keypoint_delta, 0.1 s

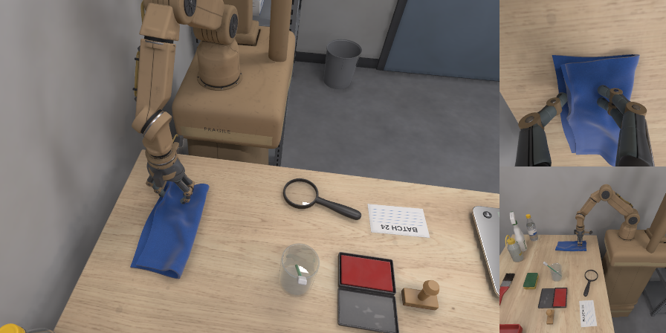R -175 666 477, 0 100 0, 98 0 -19, 40, tips 0 -28 122, 10 27 123, -10 26 123. Camera 695, 0 76 64, 100 0 0

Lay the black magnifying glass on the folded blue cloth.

R500499500495500500504500499t500499500i500500500m500501500
